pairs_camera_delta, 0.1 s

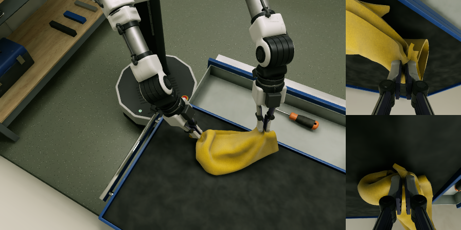R 72 55 836, 53 58 61, 41 -81 41, 3. L 254 29 751, 8 81 58, 100 -7 -3, 5. Camera 1766, -5 -48 -88

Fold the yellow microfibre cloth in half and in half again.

R: position x=-21 y=-7 z=-33 rotation rx=+2.1 ry=+1.6 rz=+7.6 grip=-3 | L: position x=-9 y=+1 z=-15 rotation rx=-0.8 ry=+2.5 rz=+2.1 grip=-1
